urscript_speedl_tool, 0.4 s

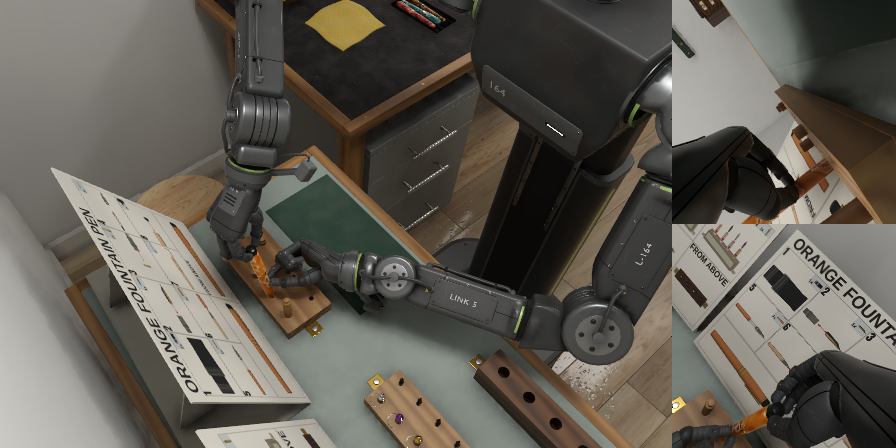R -123 745 489, 14 99 4, -61 12 -78, 9, tips 12 30 104, 20 52 105, 5 50 104, -8 33 50, -17 33 45. L -98 848 494, -90 14 -40, 41 0 -91, 0, tips 13 -35 103, 14 -47 105, 5 -37 58, -8 -34 52, -18 -34 47. Base. Camera 917, 0 81 58, 100 0 0

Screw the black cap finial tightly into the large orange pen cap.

speedl(in_tool([0.000, -0.002, -0.001, 0.01, -0.01, -0.66]), a=5) # right
rq_move(216) # right
set_thumb([-0.002, -0.028, 0.008]) # right
set_index([0.003, 0.018, 0.005]) # right
set_middle([0.000, 0.012, 0.005]) # right
set_ring([0.000, 0.000, 0.005]) # right
set_little([0.000, 0.000, 0.000]) # right
speedl(in_tool([-0.002, 0.003, 0.000, 0.00, 0.00, 0.00]), a=5) # left
rq_move(255) # left
set_thumb([0.000, 0.000, 0.000]) # left
set_index([0.000, 0.000, 0.000]) # left
set_middle([0.000, 0.000, 0.000]) # left
set_ring([0.000, 0.000, 0.000]) # left
set_little([0.000, 0.000, 0.000]) # left
set_base([0.000, 0.000, 0.000])
